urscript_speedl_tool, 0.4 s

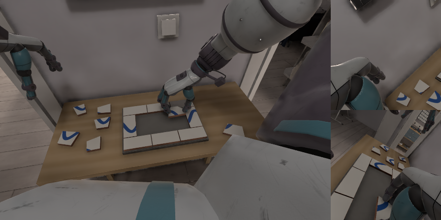R 37 469 469, 0 100 0, -100 0 2, 44, tips 22 25 153, 30 88 154, 6 91 154. L -377 300 434, 0 100 0, -4 0 -100, 119, tips 21 14 152, 30 -130 154, 6 -130 154. Camera 525, -1 71 70, 100 1 0

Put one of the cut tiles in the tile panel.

speedl(in_tool([0.003, 0.001, 0.003, 0.00, 0.00, -0.02]), a=5) # right
rq_move(192) # right
set_thumb([0.000, 0.000, 0.000]) # right
set_index([0.000, 0.000, 0.000]) # right
set_middle([0.000, 0.000, 0.000]) # right
speedl(in_tool([-0.001, 0.000, 0.000, 0.00, 0.00, 0.00]), a=5) # left
rq_move(0) # left
set_thumb([0.000, 0.000, 0.000]) # left
set_index([0.000, 0.000, 0.000]) # left
set_middle([0.000, 0.000, 0.000]) # left
